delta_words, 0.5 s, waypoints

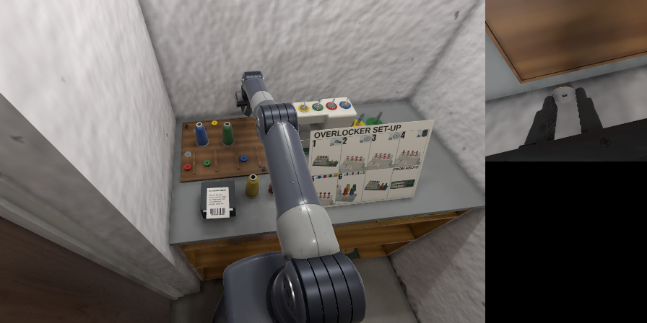R 20 732 832, -8 91 40, -98 0 -19, 26. Base. Head -7 54. Camera 817, 0 81 59, 100 0 0

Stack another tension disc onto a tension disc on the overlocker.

R right 156 up 110 near 14 cw 1 close 26 B500500500 E500500
